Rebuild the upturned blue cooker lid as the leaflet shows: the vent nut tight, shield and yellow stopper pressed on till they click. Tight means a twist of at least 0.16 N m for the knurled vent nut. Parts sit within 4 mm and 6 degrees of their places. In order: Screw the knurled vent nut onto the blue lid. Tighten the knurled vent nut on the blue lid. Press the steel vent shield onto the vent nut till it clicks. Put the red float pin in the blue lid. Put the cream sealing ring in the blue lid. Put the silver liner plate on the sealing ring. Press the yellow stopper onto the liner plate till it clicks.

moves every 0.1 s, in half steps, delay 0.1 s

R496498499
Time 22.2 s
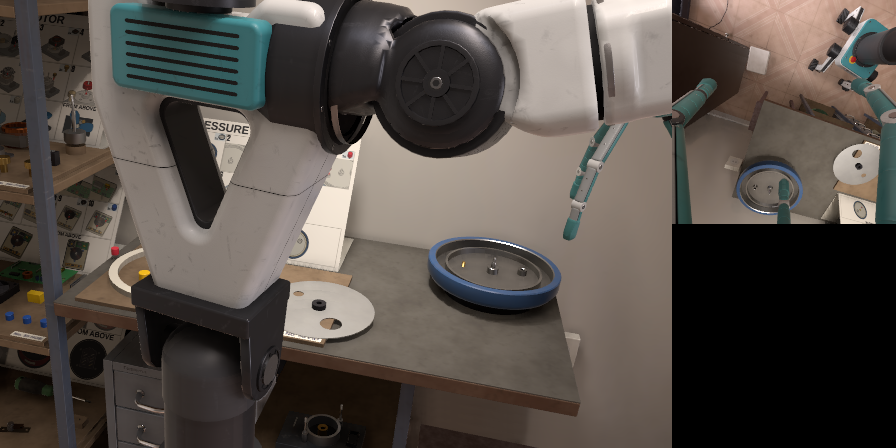C522 R597574448500600501406500535175t500404700i583548700m417548700e612493360

Rt500506500i495497500m505497500
Rt500512500i490494500m510494500
Rt500512500i490494500m510494500
Rt500511500i491495500m509495500
Rt500511500i490495500m510495500
R498496499500498500500t500511500i490495500m510495500
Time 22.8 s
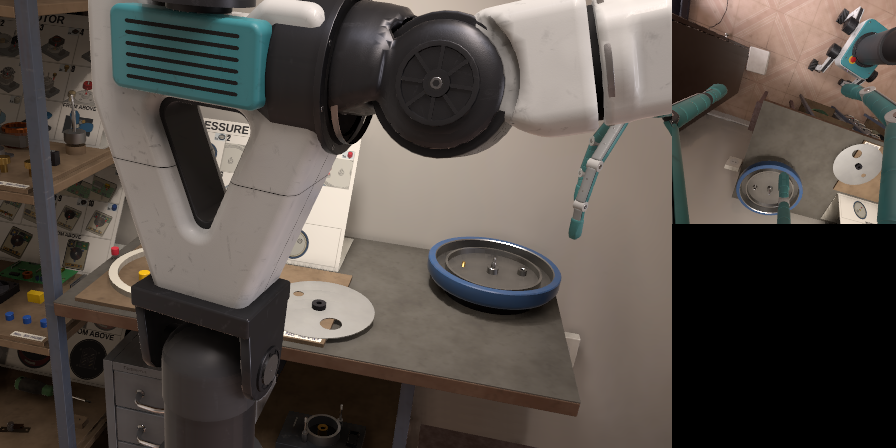C522 R597574447500600501406500535152t500418700i572541700m428541700e612493360

Rt500511500i491495500m509495500
Rt500511500i491494500m509494500
R496498500t500511500i491494500m509494500
Rt500511500i490494500m510494500
Rt500511500i490495500m510495500 B501501501
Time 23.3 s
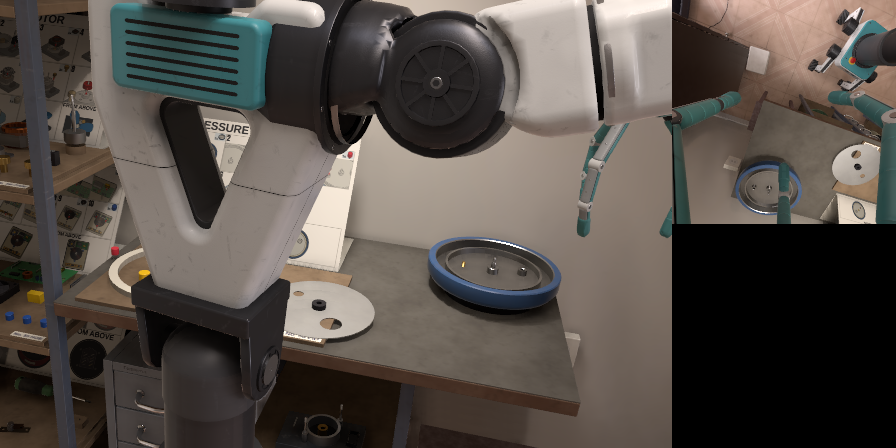C522 R597574448500600501406500534116t500436700i556532700m444532700e612493360

Rt500511500i490494500m510494500 B505507509
Rt500511500i490494500m510494500 B512518522
Rt500512500i490494500m510494500 B520531536
Rt500512500i490494500m510494500 B526541548
Rt500512500i489494500m511494500 B530548556
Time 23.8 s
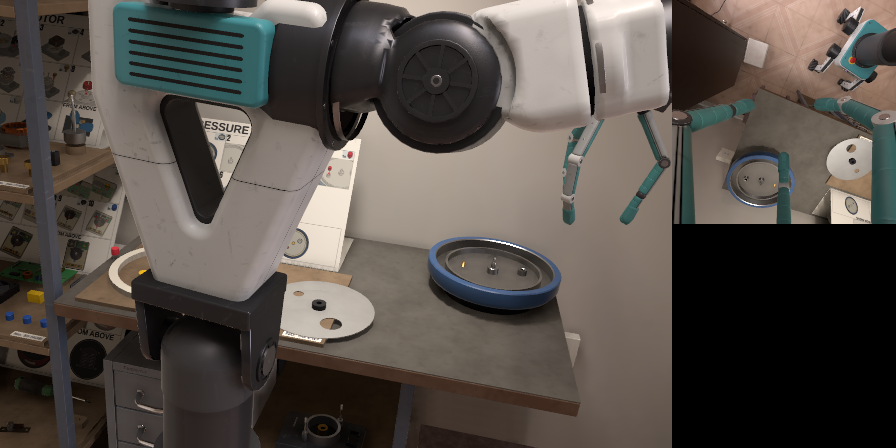C522 R591575461499600501404499528081t500454700i541523700m459523700e608492377

Rt500512500i489494500m511494500 B532551560
Rt500511500i489494500m511494500 B532550560
Rt500506500i495497500m505497500 B530545556
Rt500504500i495497500m505497500 B525538548
Rt500505499i494497499m506497499 B519529537
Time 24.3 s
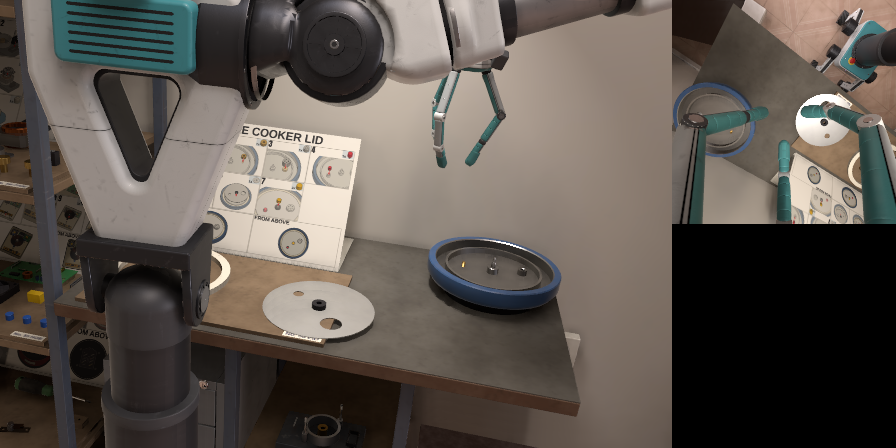C522 R550574510501600500400501507045t500472700i526515700m475515700e589491430

Rt500510497i488493496m512493496 B512517523
Rt500499500i499500500m501500500
R511500494t500496501i503502501m497502501
hold
hold
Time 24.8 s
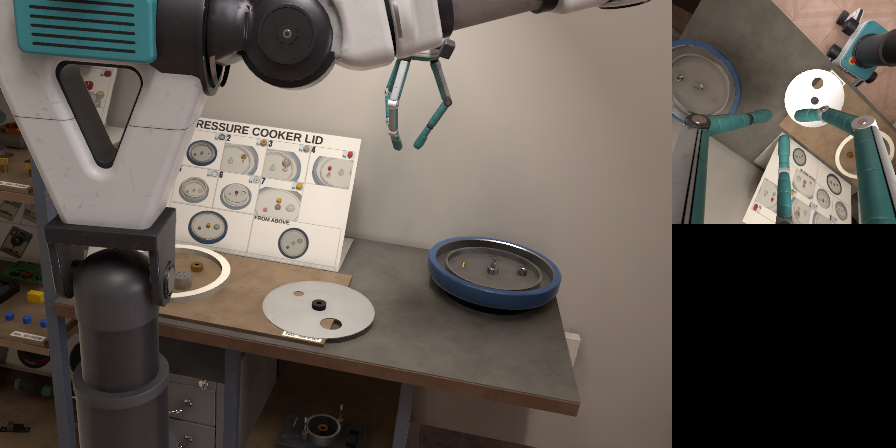C522 R536574523500600501400500500035t500475699i520512699m480512699e582495445

hold
hold
hold
hold
hold
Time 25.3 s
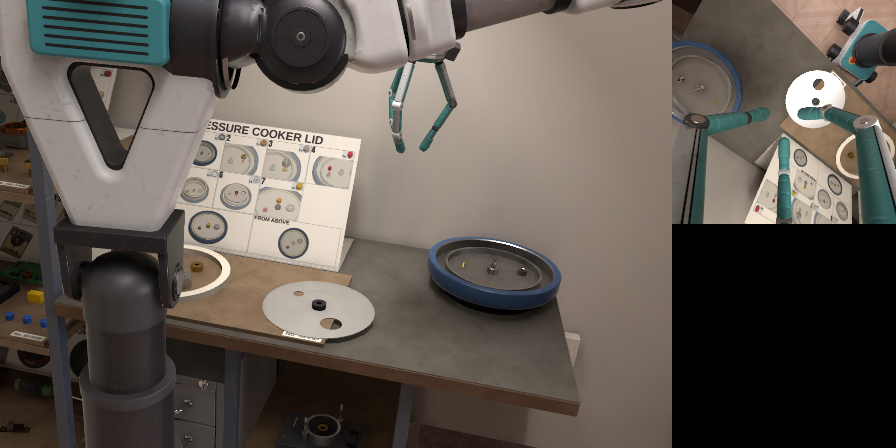C522 R537574523500600501400500500039t500474700i522513699m478513699e581493446

hold
hold
R497504497e500504496
R496516499e494500493
R496532499e490504494
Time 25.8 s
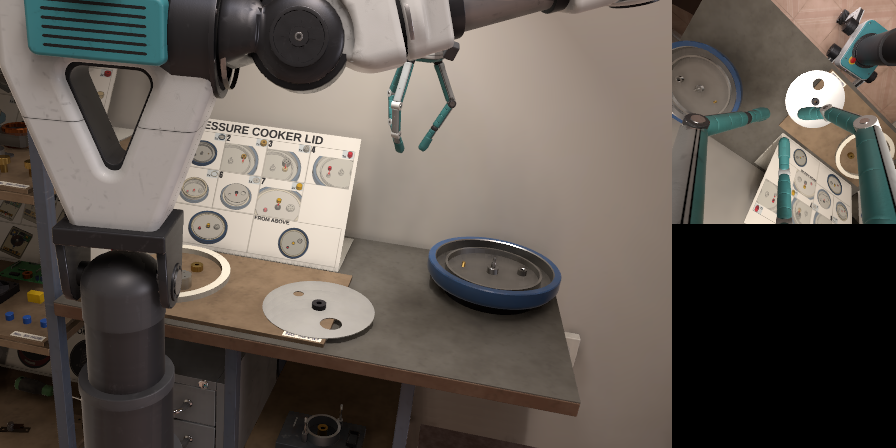C522 R537574523500600501400500500039t500474700i522513699m478513699e581493446

R496550499e489514496
R496556499e489520496
R497558497e491528496
R498554499e493534497
R499550497e495536496
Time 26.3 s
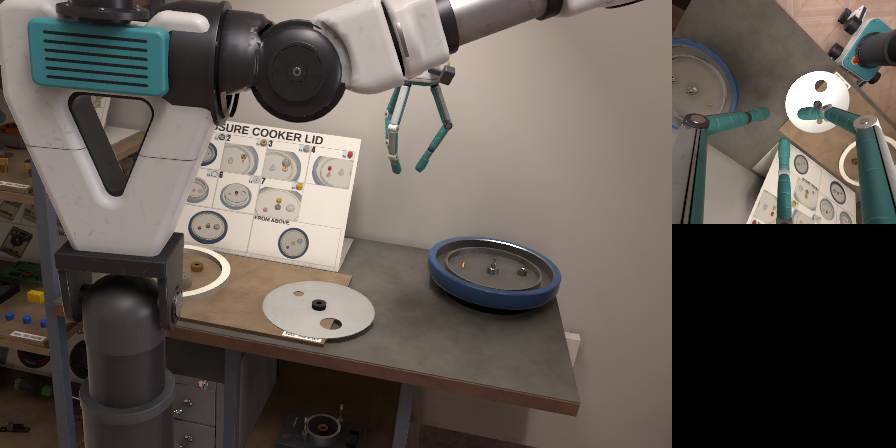C522 R537585523500600501400500500039t500474700i522513699m478513699e578494446

R496544499e495536496
R496542499e493534495
R497544497e491534496
R499538497e490532494
R499524497e488516493
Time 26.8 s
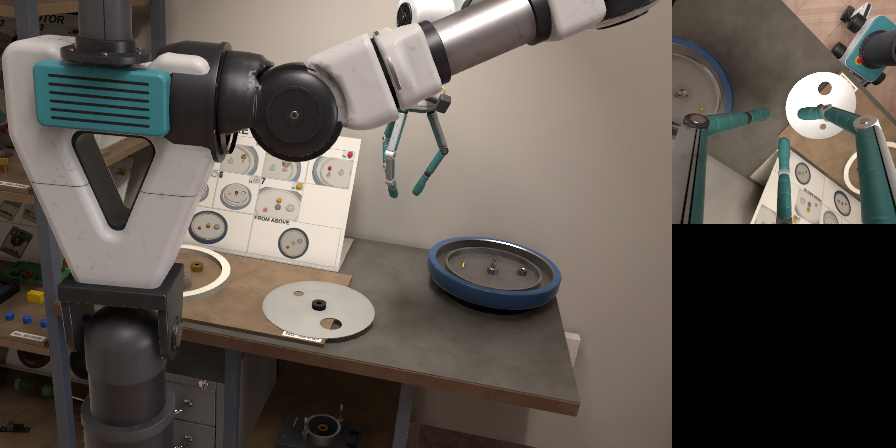C522 R537596523500600501400500500039t500474700i522513699m478513699e575500446

Re491504494
R496498499
hold
hold
hold
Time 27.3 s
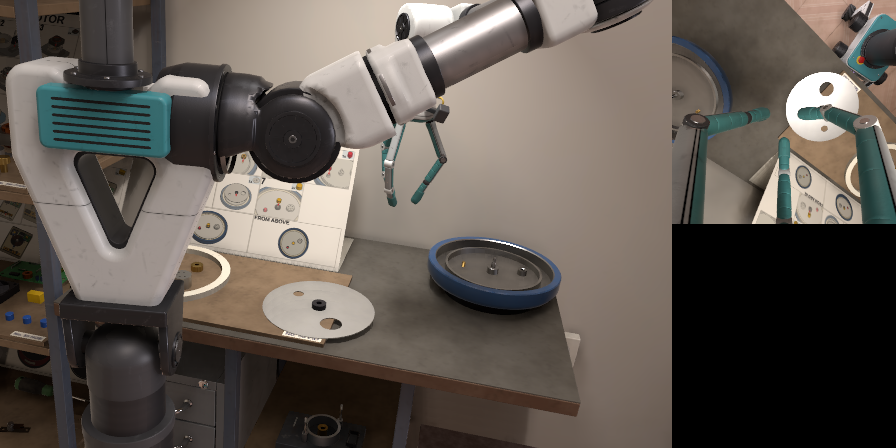C522 R537599523500600501400500500039t500474700i522513699m478513699e573500445

hold
R499500497
R501500496501502503500
R504502495502502505500
R507504494503504508500
R507506494503504510500
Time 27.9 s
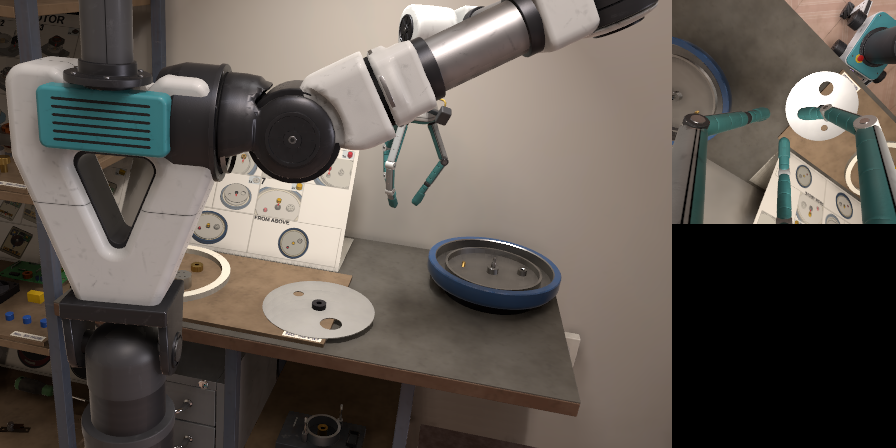C522 R537599523499600501400499500039t500474700i522513699m478513699e574501444

R507510494504504512500
R506512496503504514500
R503516497504504517500
R499520497505504519500
R492524499506504522500e529576471
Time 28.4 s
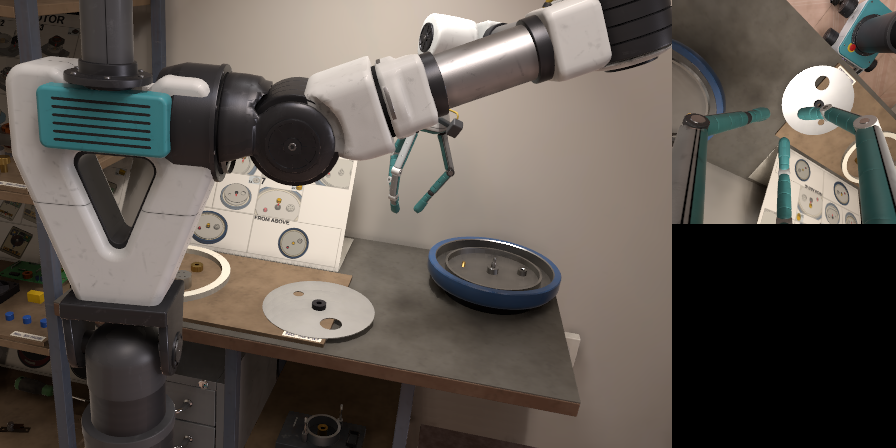C522 R539602522487599505401487504039t500474700i522513699m478513699e579510438

R482528502506502524500e531588476
R474532507505498526500e529596488
R463534511506494528500e524598494
R450534517506492528500e520600504
R436532520508490529500e514600514
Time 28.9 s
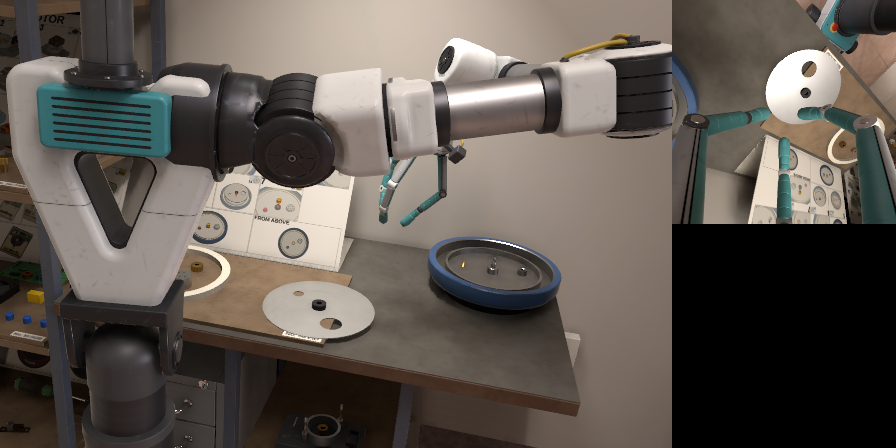C522 R534608523471595509405470503039t500474700i522513699m478513699e585528434

R423530526506486528500e511596528
R413532530507480526500
R405538538506474522500e496602569
R395542542506468517500e486604585
R383538546508462512500e476594604
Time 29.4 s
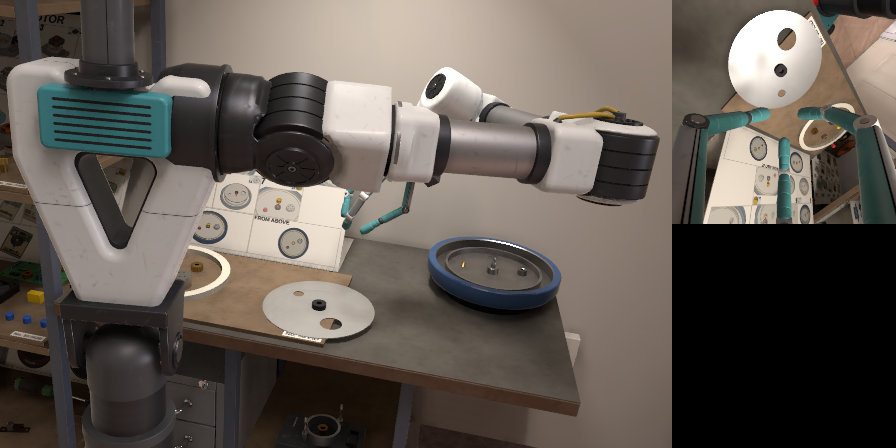C522 R515616530450586508414451488039t500474700i522513699m478513699e586551442

R370534545508458507500e464586619
R366526544509456504500e453570625
R362518538509454499500e445550629
R361512535510454496500e434532633
R365504531513454490500e430514629
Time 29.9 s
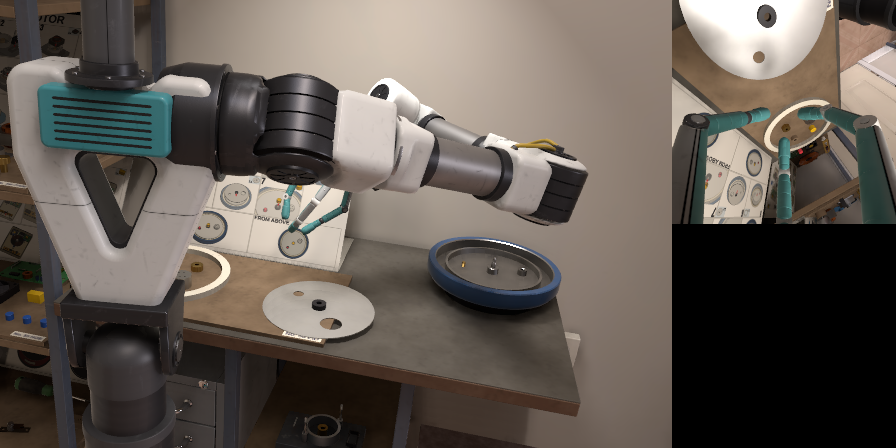C522 R487623540445583495425448458039t500474700i522513699m478513699e578569468

R371500526516452487500e422500626
R377496522517452485500e419486618
R386492517516454481500e411470615
R395490515518456477500e411460605
R407488513518458475500e411452594
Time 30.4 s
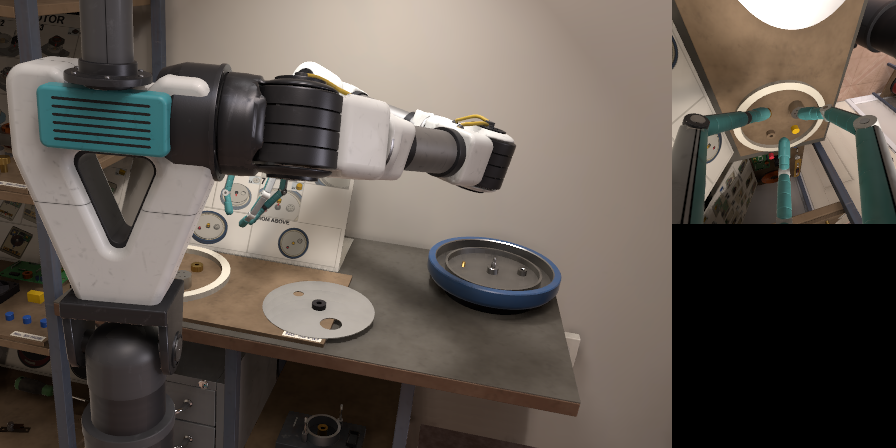C522 R461624546458590486441462429039t500474700i522513699m478513699e561569497

R418488513518462475500e415450580
R428486513518464475500e416444570
R437486512518468475500e421442559
R448486512518470475500e427442549
R458486509518474477500e433446538
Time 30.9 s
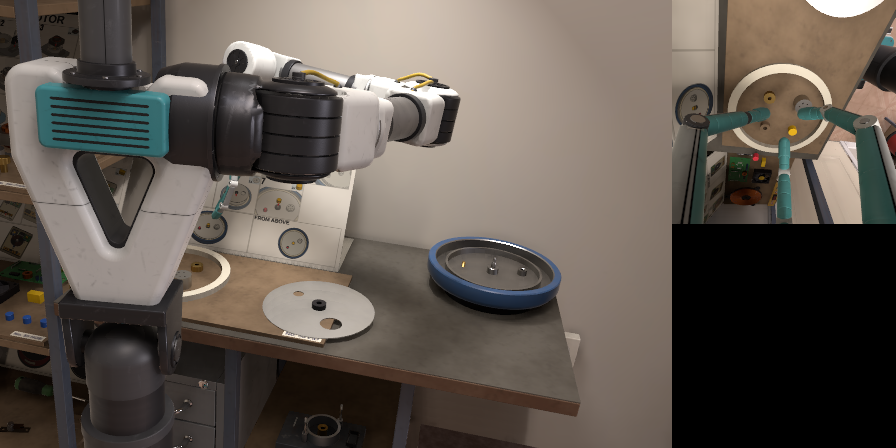C522 R446622549480597490458482411039t500474700i522513699m478513699e541558516

R466488510517478479500e438452531
R473488509514482482500e447458524
R477490508513486484500e458466518
R483490506510490487500e464472514
R488492504506492491500e477480508
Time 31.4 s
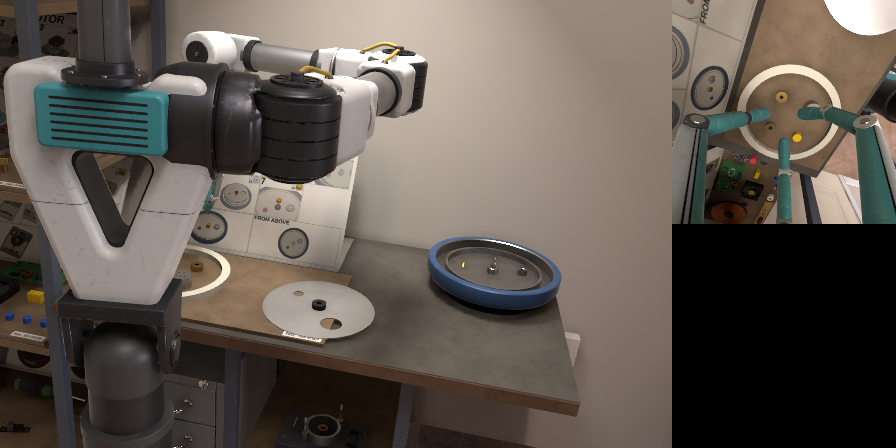C522 R441620552495600498470496405039t500474700i522513699m478513699e528547524

R493494502504496495500
hold
hold
hold
hold
R497496497
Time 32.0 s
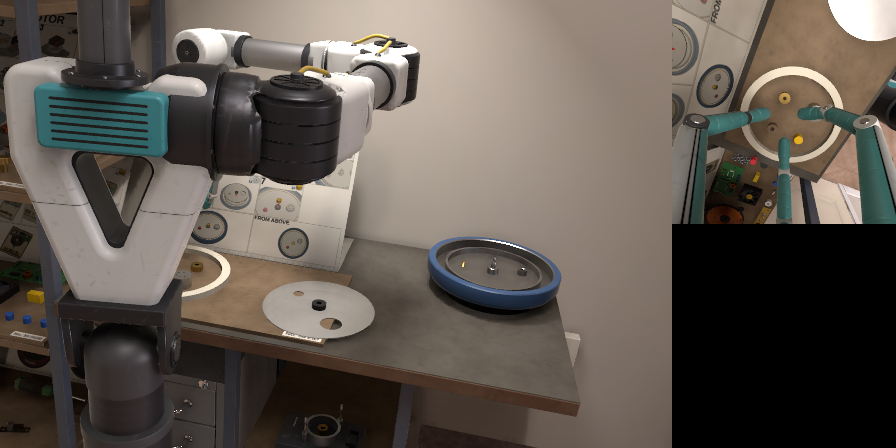C522 R440620553499600500473500404039t500474700i522513699m478513699e525544525

R495496496
hold
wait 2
R496498499500498500500
R497508497500492500500
R497522497500484500500
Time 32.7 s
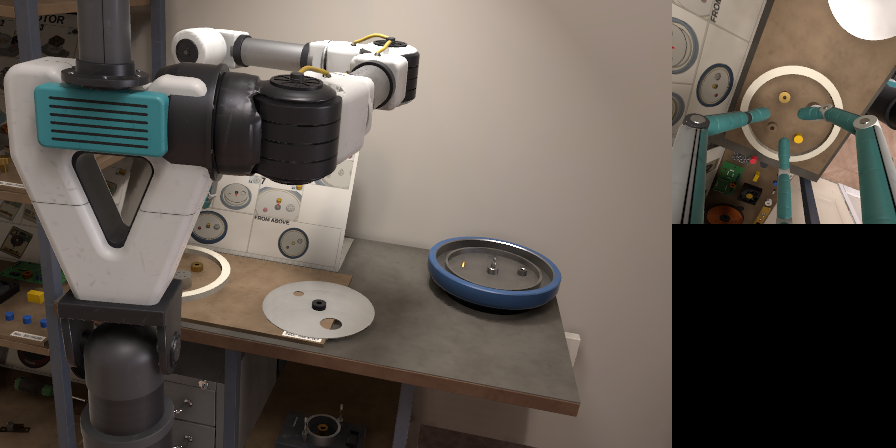C522 R440619553499600500473500404039t500474700i522513699m478513699e524544525

R499540497501474498500
R499550497501466498500
R500558496500460500500
R499562497500458500500
R500564496500458500500
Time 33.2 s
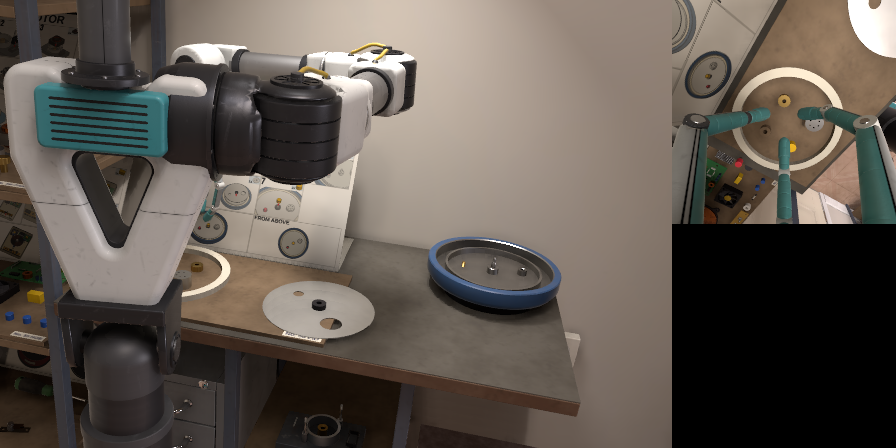C522 R440628553499600500493500400039t500474700i522513699m478513699e524548525

R497564497500458500500
R497560497502460501500
R499556497502462501500
R499544497502470501500
R499532497500478500500
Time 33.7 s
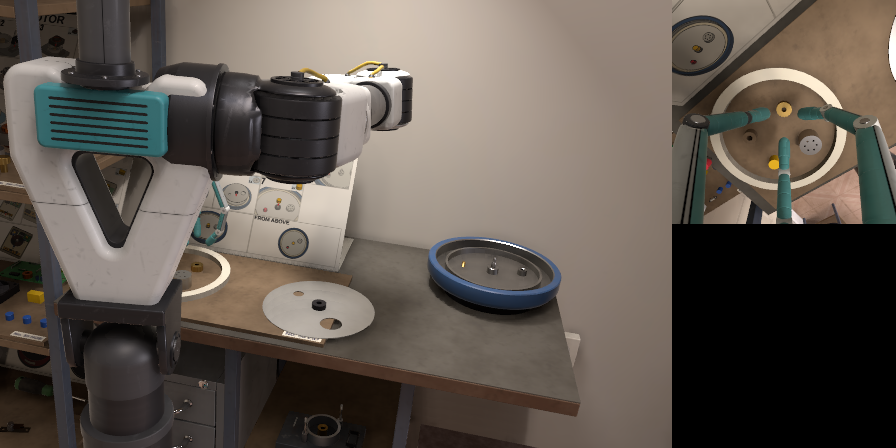C522 R440642553499600500523500403039t500474700i522513699m478513699e524555525

R499516497
R499506497500494500500
hold
hold
hold
